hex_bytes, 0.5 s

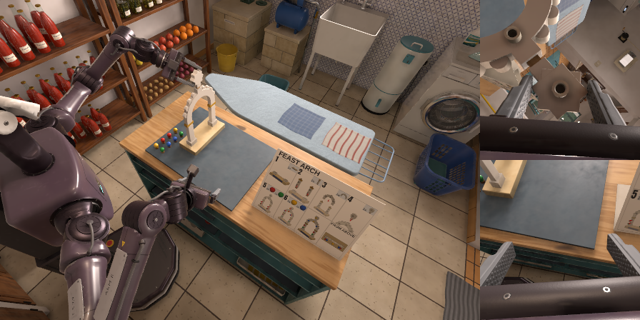R -87 687 381, 22 71 67, 95 0 -32, 110. L -149 589 842, 89 46 -4, 39 -70 59, 64. Base. Camera 968, 5 81 58, 100 -6 0

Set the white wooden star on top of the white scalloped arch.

80080080080080080000083E79F83780080080048C800800800
